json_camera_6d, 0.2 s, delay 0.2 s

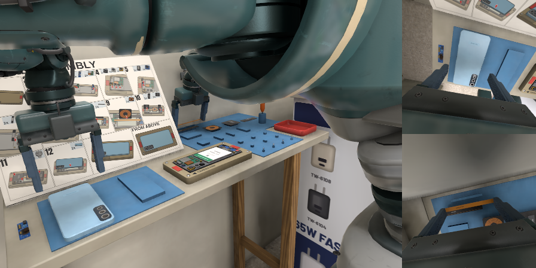R -41 -48 911, -10 86 50, 79 -24 57, 109. L -231 71 460, 6 95 31, 79 -23 56, 92. Base. Camera 271, -6 -95 -31
{"right": {"position": [-0.041, -0.048, 0.911], "rotation": [-0.604, -0.456, 0.653, 0.790, -0.237, 0.565], "gripper": 0.109}, "left": {"position": [-0.231, 0.071, 0.460], "rotation": [-0.605, -0.215, 0.767, 0.794, -0.233, 0.561], "gripper": 0.092}, "base": [0.000, 0.000, 0.000]}

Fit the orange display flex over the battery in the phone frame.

{"right": {"position": [-0.021, -0.047, 0.878], "rotation": [-0.605, -0.454, 0.654, 0.790, -0.237, 0.566], "gripper": 0.105}, "left": {"position": [-0.231, 0.071, 0.460], "rotation": [-0.605, -0.215, 0.767, 0.794, -0.232, 0.561], "gripper": 0.092}, "base": [0.000, 0.000, 0.000]}
